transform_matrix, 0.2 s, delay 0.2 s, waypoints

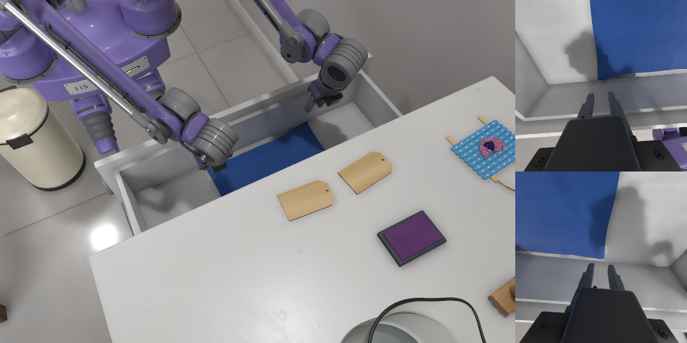R 362 147 596, -41 0 -91, 0 -100 0, 26. L 348 451 636, -36 0 -93, 0 -100 0, 26. Camera 908 40 1435, -48 20 -85, 44 90 -4
right matrix: 0.910 0.003 -0.414 0.362 0.002 -1.000 -0.002 0.147 -0.414 0.001 -0.910 0.596; gripper: 0.026
left matrix: 0.934 0.004 -0.357 0.348 0.003 -1.000 -0.003 0.451 -0.357 0.001 -0.934 0.636; gripper: 0.026

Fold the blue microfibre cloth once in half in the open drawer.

right matrix: 0.894 0.002 -0.448 0.350 0.002 -1.000 -0.001 0.147 -0.448 0.001 -0.894 0.568
left matrix: 0.891 0.004 -0.455 0.340 0.006 -1.000 0.002 0.449 -0.455 -0.004 -0.891 0.571
